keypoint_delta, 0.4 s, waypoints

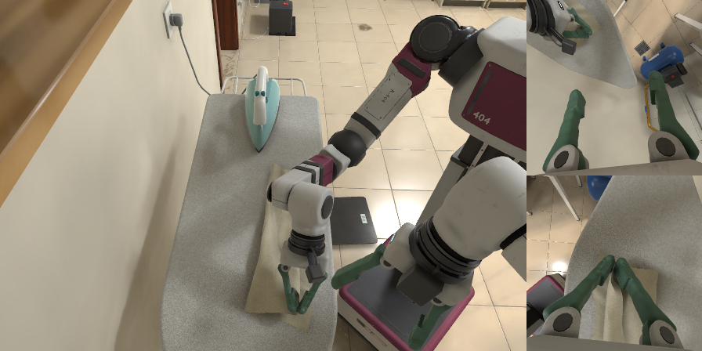R 67 706 294, -10 83 -55, -98 1 20, 2. L 148 467 192, -32 94 -8, 78 22 -58, 100. Camera 1642, 0 75 67, 100 0 0

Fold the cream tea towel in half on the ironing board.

R512524493501500500509500498 L500500499500500501501500502
